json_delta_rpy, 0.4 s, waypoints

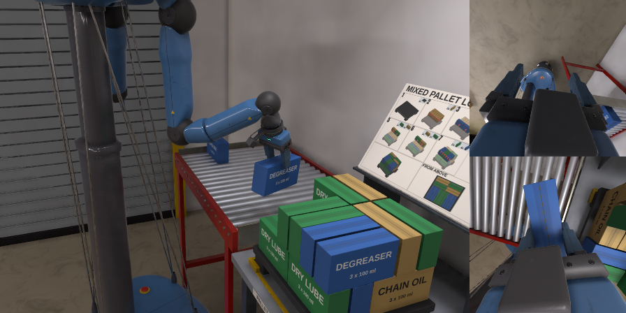R 291 -461 219, 37 9 -93, 7 -100 -7, 55. L 251 658 192, 0 0 -100, 94 -34 0, 94. Base. Camera -655 -1288 687, 63 70 -34, 74 -67 1

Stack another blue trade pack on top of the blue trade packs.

{"right": {"position": {"x": -116.2, "y": -104.7, "z": 17.2}, "rotation": {"roll": -11.2, "pitch": -2.4, "yaw": -21.0}, "grip": 0.48}, "left": {"position": {"x": 0.0, "y": 0.3, "z": -0.2}}, "base": {"forward": -0.2, "left": -0.1, "turn_left": 0.0}}
